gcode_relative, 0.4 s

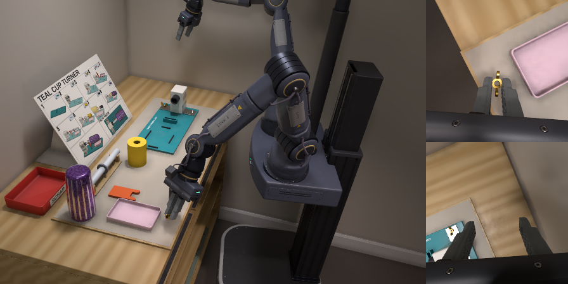R 518 -443 302, 30 -16 -94, -47 -88 0, 60. L 425 438 63, 30 33 -90, 74 -67 0, 13. Base. Camera 313 1292 892, 1 -84 -55, -99 -7 9

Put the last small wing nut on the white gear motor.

T1 G91 G1 X0.3 Y-0.4 Z-0.3
T2 G91 G1 X0.7 Y-87.1 Z34.2 A0.1 B-0.1 C-5.8 S0.0
